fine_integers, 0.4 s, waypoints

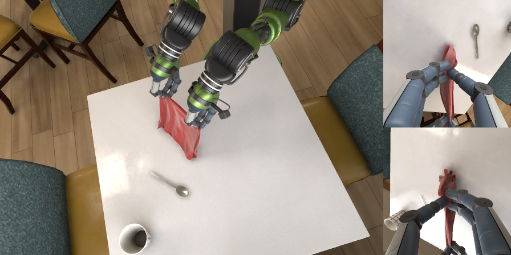R 600 9 181, 24 -7 -97, -93 26 -25, 0, tips 0 -5 142, 12 6 145, -12 6 145. L 639 147 181, 25 -7 -97, 89 -37 26, 0, tips 0 7 145, 12 -3 147, -12 -3 147. Camera 886 342 879, -29 -27 -92, -48 87 -10
60001,893,18118,-17945,23750,-3072,0,0,-531,14167,1152,604,14466,-1151,601,14498,63941,14690,18129,24356,16313,2511,0,0,733,14509,1152,-330,14675,-1152,-321,14663

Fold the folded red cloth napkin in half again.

54015,3321,15319,-17473,23112,-4281,0,0,1672,12822,1151,-1379,13392,-1151,-1392,13424,57971,17234,15398,23237,16109,3408,0,0,-2321,12447,1152,2126,13220,-1152,2126,13207
